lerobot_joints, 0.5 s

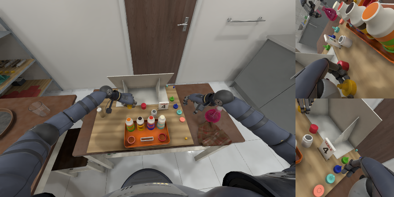R joints 10 60 -21 115 53 -59 11, 481 -300 152, 0 0 -100, 92 39 0, 60, tips 15 9 124, 24 84 126, 7 84 125, -10 40 66, -21 39 59. L joints 50 28 -64 73 82 -52 -72, 590 81 72, 30 -1 -96, 7 100 1, 28, tips 15 -23 124, 24 -67 126, 6 -66 125, -10 -40 58, -21 -40 53. Torso joints 745. Base. Camera 127 -7 701, 63 -6 -77, -9 -100 0
{"right_j1.pos": 10.3, "right_j2.pos": 59.5, "right_j3.pos": -20.7, "right_j4.pos": 115.4, "right_j5.pos": 53.0, "right_j6.pos": -59.1, "right_j7.pos": 10.9, "right_grip.pos": 63, "right_thumb_x.pos": 15.2, "right_thumb_y.pos": 8.7, "right_thumb_z.pos": 124.4, "right_index_x.pos": 24.3, "right_index_y.pos": 84.0, "right_index_z.pos": 125.8, "right_middle_x.pos": 6.5, "right_middle_y.pos": 84.3, "right_middle_z.pos": 125.5, "right_ring_x.pos": -9.8, "right_ring_y.pos": 40.2, "right_ring_z.pos": 66.1, "right_little_x.pos": -21.1, "right_little_y.pos": 38.9, "right_little_z.pos": 59.5, "left_j1.pos": 49.7, "left_j2.pos": 28.4, "left_j3.pos": -64.0, "left_j4.pos": 73.5, "left_j5.pos": 82.2, "left_j6.pos": -52.4, "left_j7.pos": -71.7, "left_grip.pos": 29, "left_thumb_x.pos": 14.9, "left_thumb_y.pos": -23.5, "left_thumb_z.pos": 124.0, "left_index_x.pos": 23.7, "left_index_y.pos": -67.4, "left_index_z.pos": 125.6, "left_middle_x.pos": 6.0, "left_middle_y.pos": -66.1, "left_middle_z.pos": 125.2, "left_ring_x.pos": -9.6, "left_ring_y.pos": -40.2, "left_ring_z.pos": 58.3, "left_little_x.pos": -21.2, "left_little_y.pos": -40.1, "left_little_z.pos": 52.5, "t1.pos": 744.9, "forward.pos": 0.0, "left.pos": 0.0, "turn_left.pos": 0.0}

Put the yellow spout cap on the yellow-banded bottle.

{"right_j1.pos": 10.3, "right_j2.pos": 59.5, "right_j3.pos": -20.7, "right_j4.pos": 115.4, "right_j5.pos": 52.9, "right_j6.pos": -59.0, "right_j7.pos": 10.9, "right_grip.pos": 63, "right_thumb_x.pos": 15.2, "right_thumb_y.pos": 8.8, "right_thumb_z.pos": 124.4, "right_index_x.pos": 24.2, "right_index_y.pos": 84.7, "right_index_z.pos": 125.8, "right_middle_x.pos": 6.5, "right_middle_y.pos": 84.5, "right_middle_z.pos": 125.5, "right_ring_x.pos": -9.9, "right_ring_y.pos": 40.5, "right_ring_z.pos": 65.5, "right_little_x.pos": -20.9, "right_little_y.pos": 38.9, "right_little_z.pos": 59.5, "left_j1.pos": 44.6, "left_j2.pos": 32.4, "left_j3.pos": -64.0, "left_j4.pos": 108.4, "left_j5.pos": 40.0, "left_j6.pos": -61.7, "left_j7.pos": -5.3, "left_grip.pos": 14, "left_thumb_x.pos": 17.9, "left_thumb_y.pos": -45.6, "left_thumb_z.pos": 118.1, "left_index_x.pos": 22.1, "left_index_y.pos": -55.1, "left_index_z.pos": 122.5, "left_middle_x.pos": 6.0, "left_middle_y.pos": -56.1, "left_middle_z.pos": 121.1, "left_ring_x.pos": -10.5, "left_ring_y.pos": -41.6, "left_ring_z.pos": 56.4, "left_little_x.pos": -21.1, "left_little_y.pos": -40.6, "left_little_z.pos": 51.9, "t1.pos": 745.1, "forward.pos": -0.2, "left.pos": 0.0, "turn_left.pos": 0.0}
